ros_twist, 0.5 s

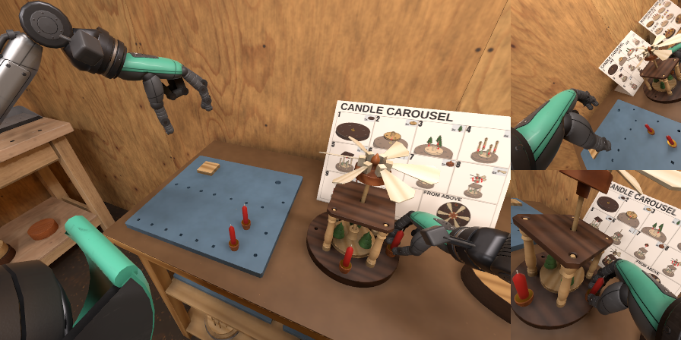R 538 13 60, 0 34 -94, 88 45 16, 8, tips 16 35 124, 24 57 125, 6 59 125, -10 43 56, -22 42 51. L 375 427 335, 25 -7 -97, -93 26 -26, 72, tips 15 -4 127, 24 -91 125, 6 -91 125, -10 -40 66, -22 -39 59. Base. Head 36 32. Camera 108 53 509, 64 50 -58, 59 -80 -5

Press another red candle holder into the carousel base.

right_twist: {linear: {x: 0.000, y: 0.000, z: 0.000}, angular: {x: 0.00, y: 0.00, z: 0.00}}
right_gripper: {position: 0.032}
right_thumb: {thumb_x: 0.000, thumb_y: -0.021, thumb_z: 0.000}
right_index: {index_x: 0.000, index_y: 0.026, index_z: 0.000}
right_middle: {middle_x: 0.000, middle_y: 0.023, middle_z: 0.000}
right_ring: {ring_x: 0.001, ring_y: -0.003, ring_z: 0.015}
right_little: {little_x: 0.000, little_y: -0.003, little_z: 0.012}
left_twist: {linear: {x: 0.000, y: 0.000, z: 0.000}, angular: {x: 0.00, y: 0.00, z: 0.00}}
left_gripper: {position: 0.039}
left_thumb: {thumb_x: 0.000, thumb_y: -0.028, thumb_z: 0.001}
left_index: {index_x: 0.000, index_y: 0.038, index_z: 0.001}
left_middle: {middle_x: 0.000, middle_y: 0.037, middle_z: 0.000}
left_ring: {ring_x: 0.000, ring_y: 0.000, ring_z: 0.000}
left_little: {little_x: 0.000, little_y: 0.000, little_z: 0.000}
cmd_vel: {linear: {x: 0.000, y: 0.000}, angular: {z: 0.000}}
head: {pan: 0.00, tilt: 0.00}
